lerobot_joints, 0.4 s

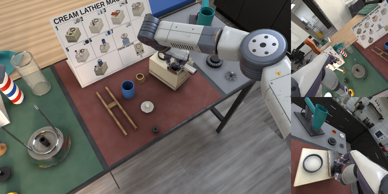R joints 97 24 -116 55 84 -103 137, 651 -326 134, 0 0 -100, -34 -94 0, 17, tips 14 31 124, 24 63 125, 6 63 125, -10 43 56, -22 42 51. L joints 96 47 -57 101 71 -103 46, 564 234 408, 0 0 -100, -100 0 0, 96, tips 15 12 123, 21 -106 124, 4 -106 125, -13 -107 122, -28 -104 102. Torso joints 678. Camera 227 82 794, 45 -29 -84, -54 -84 0
{"right_j1.pos": 96.9, "right_j2.pos": 24.5, "right_j3.pos": -115.6, "right_j4.pos": 55.5, "right_j5.pos": 83.7, "right_j6.pos": -102.6, "right_j7.pos": 137.4, "right_grip.pos": 18, "right_thumb_x.pos": 14.5, "right_thumb_y.pos": 30.6, "right_thumb_z.pos": 123.9, "right_index_x.pos": 23.7, "right_index_y.pos": 62.7, "right_index_z.pos": 125.1, "right_middle_x.pos": 5.9, "right_middle_y.pos": 62.8, "right_middle_z.pos": 125.3, "right_ring_x.pos": -10.0, "right_ring_y.pos": 42.8, "right_ring_z.pos": 55.9, "right_little_x.pos": -21.9, "right_little_y.pos": 41.8, "right_little_z.pos": 50.8, "left_j1.pos": 96.1, "left_j2.pos": 46.5, "left_j3.pos": -56.7, "left_j4.pos": 100.7, "left_j5.pos": 71.0, "left_j6.pos": -102.9, "left_j7.pos": 46.0, "left_grip.pos": 100, "left_thumb_x.pos": 15.0, "left_thumb_y.pos": 12.0, "left_thumb_z.pos": 123.1, "left_index_x.pos": 21.1, "left_index_y.pos": -105.6, "left_index_z.pos": 124.2, "left_middle_x.pos": 4.0, "left_middle_y.pos": -106.2, "left_middle_z.pos": 125.3, "left_ring_x.pos": -12.6, "left_ring_y.pos": -106.9, "left_ring_z.pos": 121.5, "left_little_x.pos": -28.2, "left_little_y.pos": -104.4, "left_little_z.pos": 102.2, "t1.pos": 677.8}

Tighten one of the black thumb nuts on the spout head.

{"right_j1.pos": 97.5, "right_j2.pos": 25.3, "right_j3.pos": -115.6, "right_j4.pos": 57.5, "right_j5.pos": 82.8, "right_j6.pos": -102.0, "right_j7.pos": 136.3, "right_grip.pos": 26, "right_thumb_x.pos": 14.5, "right_thumb_y.pos": 27.0, "right_thumb_z.pos": 124.3, "right_index_x.pos": 22.9, "right_index_y.pos": 66.6, "right_index_z.pos": 125.1, "right_middle_x.pos": 5.9, "right_middle_y.pos": 66.8, "right_middle_z.pos": 125.3, "right_ring_x.pos": -10.1, "right_ring_y.pos": 42.3, "right_ring_z.pos": 56.4, "right_little_x.pos": -21.6, "right_little_y.pos": 41.8, "right_little_z.pos": 50.8, "left_j1.pos": 96.1, "left_j2.pos": 46.5, "left_j3.pos": -56.7, "left_j4.pos": 100.8, "left_j5.pos": 71.0, "left_j6.pos": -102.9, "left_j7.pos": 46.0, "left_grip.pos": 100, "left_thumb_x.pos": 15.0, "left_thumb_y.pos": 12.0, "left_thumb_z.pos": 123.1, "left_index_x.pos": 21.1, "left_index_y.pos": -105.6, "left_index_z.pos": 124.2, "left_middle_x.pos": 4.0, "left_middle_y.pos": -106.2, "left_middle_z.pos": 125.3, "left_ring_x.pos": -12.6, "left_ring_y.pos": -106.9, "left_ring_z.pos": 121.5, "left_little_x.pos": -28.2, "left_little_y.pos": -104.3, "left_little_z.pos": 102.2, "t1.pos": 677.9}
